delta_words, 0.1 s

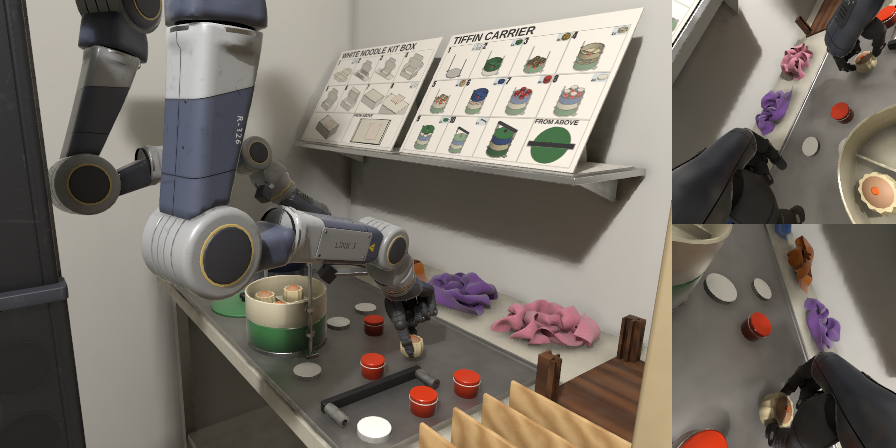R 133 401 798, 25 97 -7, 28 0 96, 19, tips 15 23 124, 15 70 125, 7 44 69, -10 40 61, -21 40 55. L -47 299 994, 1 98 21, -100 3 -8, 29, tips 15 -16 124, 15 -78 126, 7 -43 74, -10 -41 64, -22 -39 58. Base. Camera 1240, 0 23 97, 100 0 0

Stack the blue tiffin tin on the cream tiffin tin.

R left 22 up 30 away 9 tipaway 0 close 15t501515497i502485496m500500497r500500497l500500498 L right 9 up 3 away 41 tipnear 1 ccw 9 tipright 1 open 1t500501500i500500500m500500500r500500502l500500502 B500500500
